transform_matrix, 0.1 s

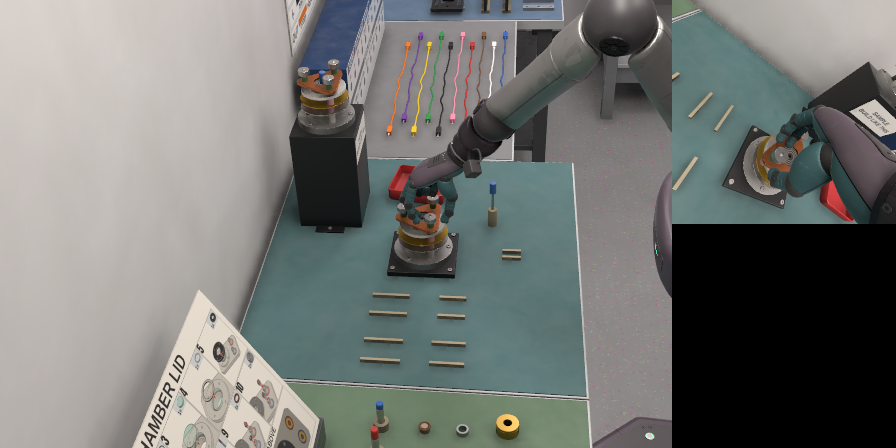R 550 -24 123, 1 0 -100, 100 1 1, 36, tips 15 21 124, 24 72 125, 6 72 125, -10 40 66, -22 39 59. Base. Camera 308 1378 1180, 23 -77 -60, -97 -23 -8
matrix: -0.008 1.000 0.007 0.550 1.000 0.008 -0.001 -0.024 -0.001 0.007 -1.000 0.123; gripper: 0.036; thumb: 0.015 0.021 0.124; index: 0.024 0.072 0.125; middle: 0.006 0.072 0.125; ring: -0.010 0.040 0.066; little: -0.022 0.039 0.059
base: 0.000 0.000 0.000

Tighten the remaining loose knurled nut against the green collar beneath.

matrix: -0.195 0.981 0.003 0.550 0.981 0.195 0.002 -0.025 0.001 0.004 -1.000 0.123; index: 0.024 0.073 0.125; middle: 0.006 0.073 0.125; little: -0.021 0.040 0.059
